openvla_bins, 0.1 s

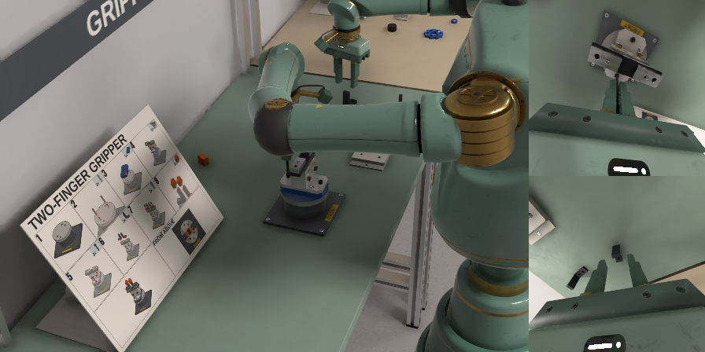R 213 -249 2038, 6 81 58, -78 -33 54, 36. L 47 -49 1665, 7 81 58, -23 58 -79, 4. Base. Camera 1923, -6 -81 -58

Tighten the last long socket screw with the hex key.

128 128 128 128 128 128 84 128 128 128 131 165 155 0 128 128 128
